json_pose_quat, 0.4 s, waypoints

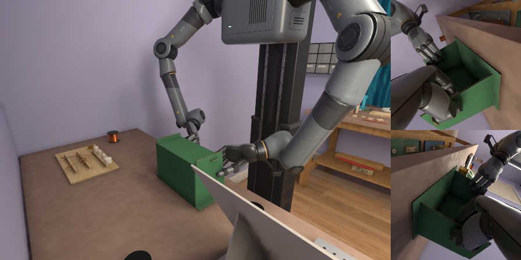R 378 -92 89, 95 5 -29, -5 100 0, 0, tips 18 42 122, 24 55 123, 6 56 124, -13 56 121. L 369 127 88, 95 3 -31, -3 100 1, 0, tips 17 -39 122, 24 -52 124, 6 -52 124, -13 -52 120. Base. Camera 780 574 445, -56 -76 -34, -80 60 -2
{"right": {"position": [0.378, -0.092, 0.089], "rotation": [0.594, -0.018, 0.804, 0.016], "gripper": 0.000, "thumb": [0.018, 0.042, 0.122], "index": [0.024, 0.055, 0.123], "middle": [0.006, 0.056, 0.124], "ring": [-0.013, 0.056, 0.121]}, "left": {"position": [0.369, 0.127, 0.088], "rotation": [0.588, -0.011, 0.808, 0.013], "gripper": 0.000, "thumb": [0.017, -0.039, 0.122], "index": [0.024, -0.052, 0.124], "middle": [0.006, -0.052, 0.124], "ring": [-0.013, -0.052, 0.120]}, "base": [0.000, 0.000, 0.000]}

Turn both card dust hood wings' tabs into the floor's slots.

{"right": {"position": [0.378, -0.093, 0.091], "rotation": [0.595, -0.017, 0.803, 0.016], "thumb": [0.023, 0.072, 0.105], "index": [0.023, 0.038, 0.115], "middle": [0.006, 0.047, 0.120], "ring": [-0.013, 0.053, 0.119]}, "left": {"position": [0.369, 0.128, 0.091], "rotation": [0.590, -0.014, 0.807, 0.011], "thumb": [0.024, -0.071, 0.106], "index": [0.023, -0.039, 0.117], "middle": [0.006, -0.044, 0.119], "ring": [-0.012, -0.043, 0.115]}}
